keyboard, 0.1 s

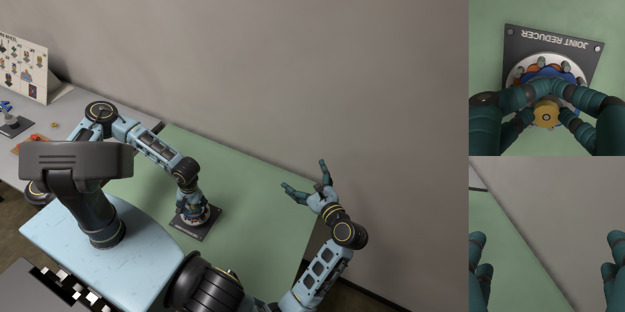R 236 683 524, -30 20 93, 83 -42 35, 112, tips 19 -66 131, 19 66 131, -19 66 131, -19 -66 131. L -128 901 542, 0 100 0, -95 0 30, 0, tips 18 7 126, 19 -3 124, -19 -19 130, -19 18 130. Base. Camera 997, 2 75 67, 100 -3 0

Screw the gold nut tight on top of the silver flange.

L> q2 thumb 0 8 5 index 0 -10 8 middle 0 -10 9 ring 0 10 9
